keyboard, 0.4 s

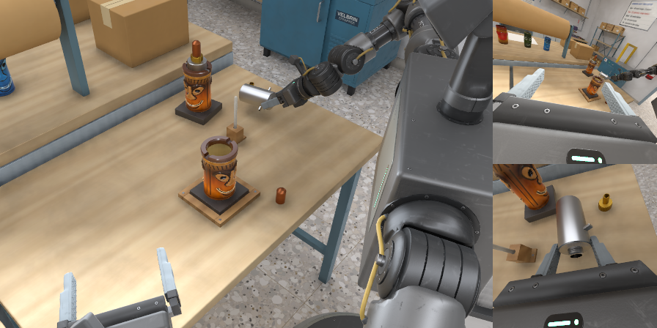R 107 791 1169, -66 64 40, 54 4 84, 58. L -151 511 346, -28 7 96, 95 -10 29, 110. Base. Camera 860, 3 67 74, 100 -4 0

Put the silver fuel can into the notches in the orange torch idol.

R> a3 r55 s9 k7 e3 l5 x10
